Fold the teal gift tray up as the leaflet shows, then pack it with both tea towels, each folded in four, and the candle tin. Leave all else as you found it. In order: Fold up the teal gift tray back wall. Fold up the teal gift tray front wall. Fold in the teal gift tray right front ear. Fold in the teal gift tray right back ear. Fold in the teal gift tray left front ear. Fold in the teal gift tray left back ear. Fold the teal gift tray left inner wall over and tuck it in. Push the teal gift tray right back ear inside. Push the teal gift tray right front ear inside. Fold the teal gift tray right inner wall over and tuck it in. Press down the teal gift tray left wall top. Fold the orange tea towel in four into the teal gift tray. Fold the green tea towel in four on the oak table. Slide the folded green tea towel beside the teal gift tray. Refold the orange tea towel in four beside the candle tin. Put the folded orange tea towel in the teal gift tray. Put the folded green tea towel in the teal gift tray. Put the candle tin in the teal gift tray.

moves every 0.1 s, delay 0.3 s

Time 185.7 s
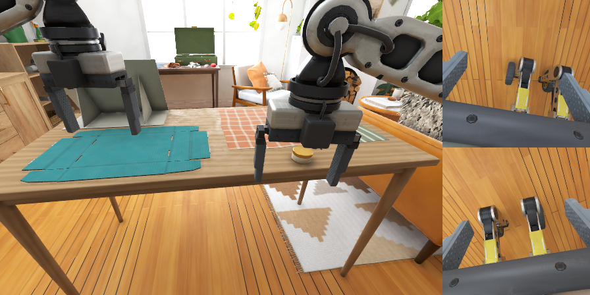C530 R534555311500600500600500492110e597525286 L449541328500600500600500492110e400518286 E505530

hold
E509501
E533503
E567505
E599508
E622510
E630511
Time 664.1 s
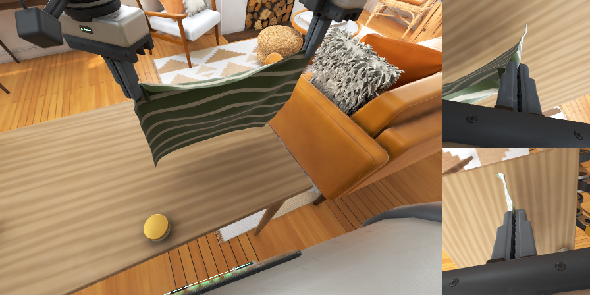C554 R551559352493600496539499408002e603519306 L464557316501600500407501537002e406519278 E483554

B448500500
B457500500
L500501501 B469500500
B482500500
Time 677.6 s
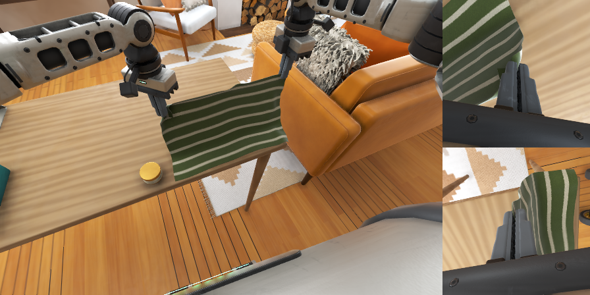C554 R551593381500600500540500408002e583531317 L463595342501600500407501537002e421535284 E483554

R500512500501500500500 L499511500501500501500
R501510498503500501500 L501509497502500502500
R502509496503500501500 L502509495503500501500
R502509495503500501500 L501509496503500501500
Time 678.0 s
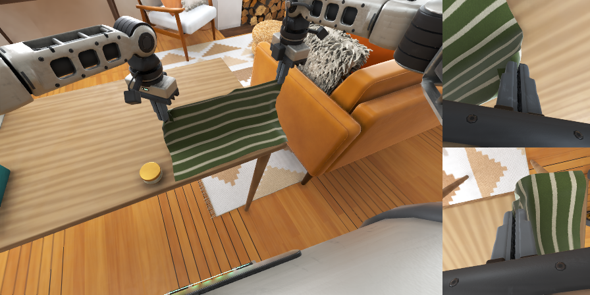C554 R550599383500600500540500408002e580534318 L462601344501600500407501537002e422537284 E483554

R501509495503500501500 L500509496503500501500
R501509494503500501500 L501508495503500502500
R503508493503500502500 L501507493503500502500
R504506491503500502500 L502506492503500502500
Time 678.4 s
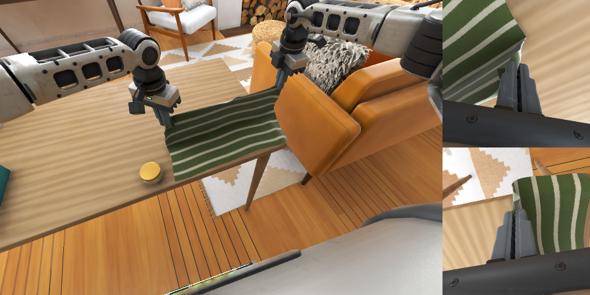C554 R551603381499600504540504408002e584535316 L462606343499600504407498537002e421539283 E483554

R503505490504500502500 L502505491504500501500
R503505490504500501500 L502504491504500501500
R504505491504500501500 L502504491503500502500
R504505491503500502500 L504504491503500502500
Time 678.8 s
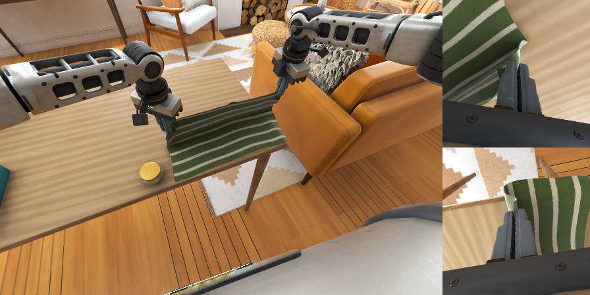C554 R551607378496600508540509409002e590536313 L463609340496600508407493537002e418540282 E483554

R504505490503500502500 L504504491504500501500
R503504490504500501500 L502504490504500501500
R502505491504500501500 L502506491503500502500
R503507491504500502500e510498493 L503507492503500502500
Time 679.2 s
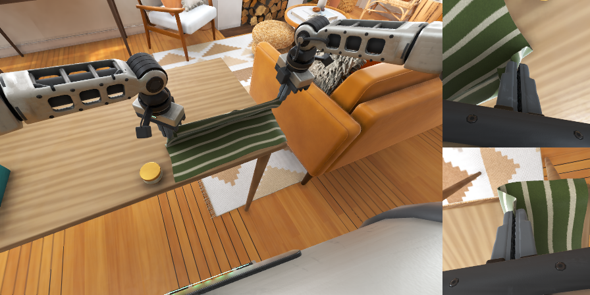C554 R553609374494599514539515409002e597536309 L464610336494599514407489536002e416540281 E483554

R504508492504500502500 L503507492504500502500
R503506492504500502500 L502507492504500502500
R503507491503500502500 L502507492503500502500
R503508491504500501500 L502507492503500502500e500500500
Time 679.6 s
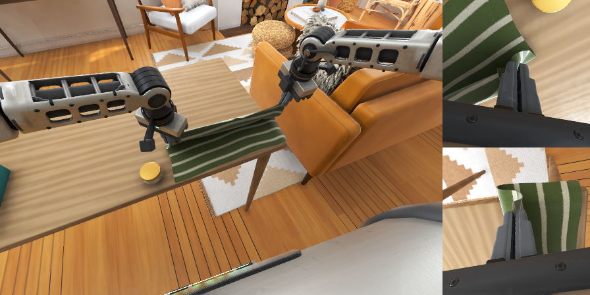C554 R554611370492598520539521410002e602536305 L466613332492598519408485536002e414541280 E483554

R503508491504500501500 L502507492504500502500
R503507492504500502500 L503506492504500501500
R503507493503500502500 L502507492503500501500
R503508494503500501500 L502508494503500502500
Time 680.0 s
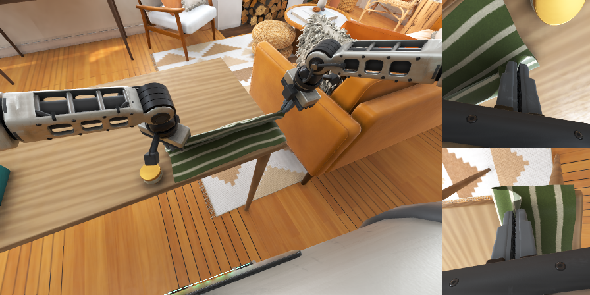C554 R555614366490596525538527412002e606536301 L466616329489596525408481535002e413542279 E483554

R503509494503501501500 L502508494503500502500
R502508494504500502500 L502508494503500502500
R502508494504500502500 L502507494503500502500
R502508494503500501500 L502507494503500501500
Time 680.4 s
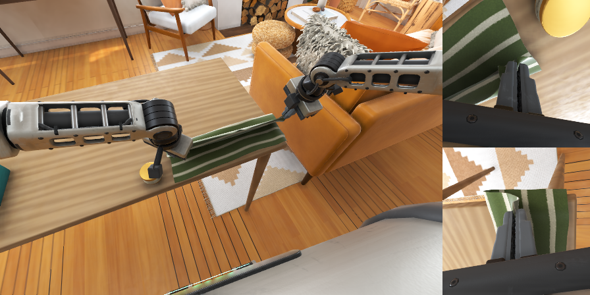C554 R557617363487595530538532413002e609537298 L468619326487595530409477534002e413544279 E483554

R503508494503500501500 L502508494503500501500
R503507494503500501500 L502507494503500501500
R502504497 L501504496502500501500
R501502499
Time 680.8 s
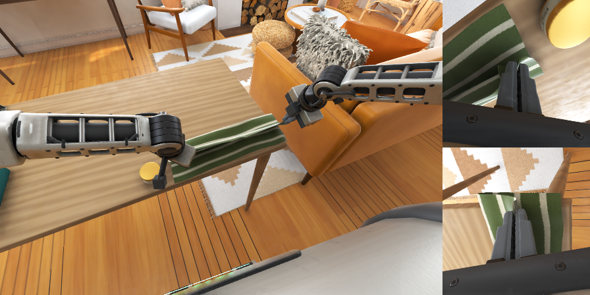C554 R557621360485593535536538415002e611538296 L469622323485593534409474532002e414546279 E483554

hold
L500500500
hold
hold
